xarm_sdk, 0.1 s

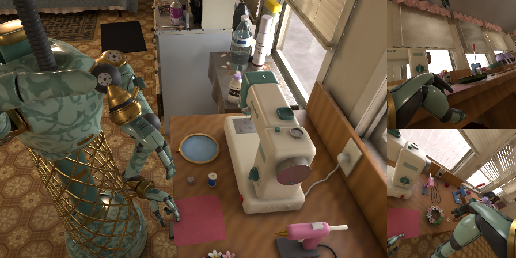R 455 -12 314, 0 0 -100, 100 0 0, 81, tips 13 -10 103, 18 89 104, 3 90 105. L 451 23 -9, 78 -30 -55, -62 -43 -66, 29, tips 13 -11 105, 12 -68 106, 5 -37 63. Camera 767 -274 808, -44 56 -70, 77 64 2
right.set_servo_cartesian([454.7, -12.4, 314.5, -179.9, 0.1, 90.0])
right.set_gripper_position(850)
right.move_thumb(12.6, -10.3, 103.3)
right.move_index(17.8, 89.0, 104.3)
right.move_middle(3.4, 89.6, 105.3)
left.set_servo_cartesian([451.2, 23.0, -8.9, -129.9, -31.3, -87.5])
left.set_gripper_position(308)
left.move_thumb(12.7, -10.6, 104.6)
left.move_index(12.2, -68.0, 105.5)
left.move_middle(4.8, -36.8, 62.8)

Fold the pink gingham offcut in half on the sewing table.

right.set_servo_cartesian([454.8, -13.0, 314.2, -179.9, 0.0, 90.0])
left.set_servo_cartesian([458.0, 27.1, -3.0, -127.5, -30.2, -88.8])
left.set_gripper_position(293)
left.move_thumb(11.9, -11.0, 104.6)
left.move_index(13.2, -64.2, 104.5)
left.move_middle(4.7, -36.8, 62.9)
